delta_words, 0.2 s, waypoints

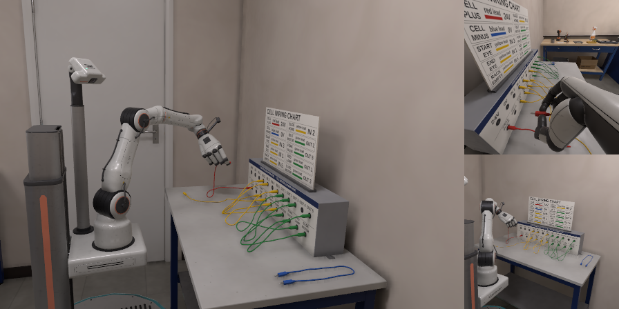R -6 393 1663, 57 82 8, 15 -1 -99, 0, tips 22 54 153, 27 79 157, 9 64 89, -15 61 79, -32 59 72. Base. Camera 573, 1 20 98, 100 -4 0

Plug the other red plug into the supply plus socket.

R right 40 down 20 away 20 tipaway 1 ccw 1 tipright 1 open 1t505518491i503480488m501500500r500500500l500501499 B500500500
